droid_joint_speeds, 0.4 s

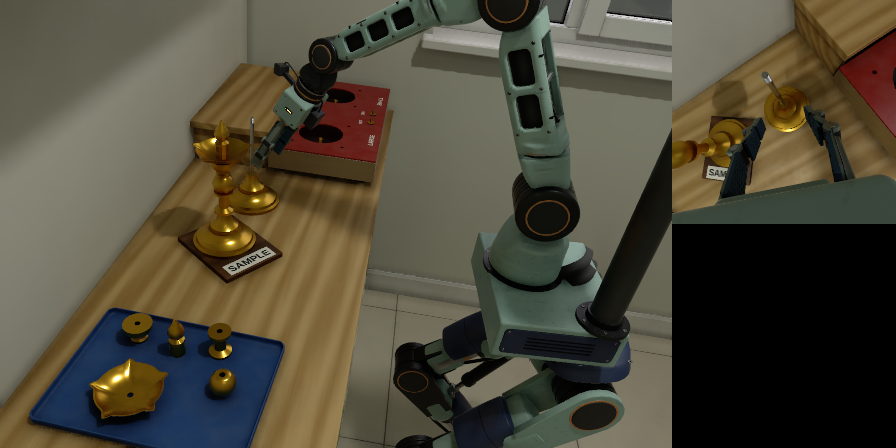R joints 8 17 -19 108 12 28 -9, 557 -231 143, 43 -19 -88, -41 -91 0, 70. Torso joints 230. Base. Camera 390 887 739, 0 -82 -57, -99 -6 9

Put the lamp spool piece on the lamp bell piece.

[-0.12, -0.23, -0.06, 0.24, -0.14, -0.02, 0.13, 0.47, 0.000, 0.000, 0.000, 0.000]
